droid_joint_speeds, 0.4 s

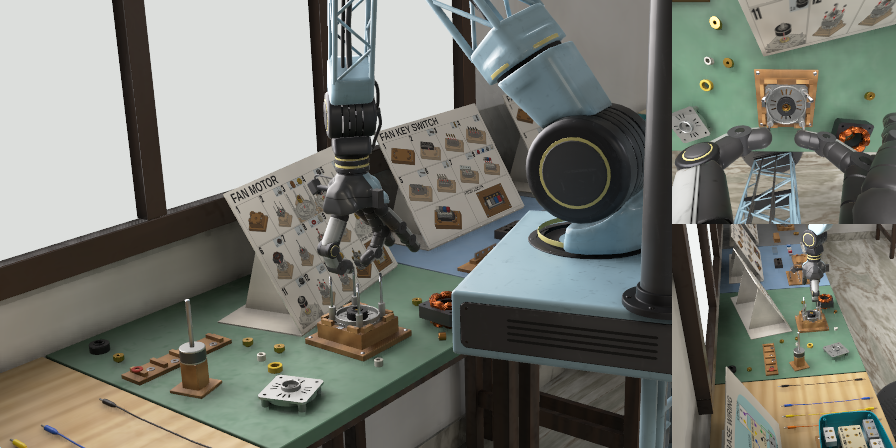R joints 7 34 -26 124 33 28 49, 521 -261 944, 1 0 -100, -32 -95 0, 27, tips 0 -27 158, 30 124 157, 0 23 160, -30 125 157. Torso joints 580. Base. Camera -184 1257 1524, 42 -86 -29, -90 -42 -6

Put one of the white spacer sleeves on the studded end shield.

[-0.20, -0.08, -0.16, 0.18, 0.15, -0.04, 0.48, 0.85, 0.000, 0.012, -0.001, 0.000, 0.003, 0.000, 0.000, -0.002, 0.000, 0.000, -0.002, 0.000, 0.000, 0.000, 0.000, 0.000]
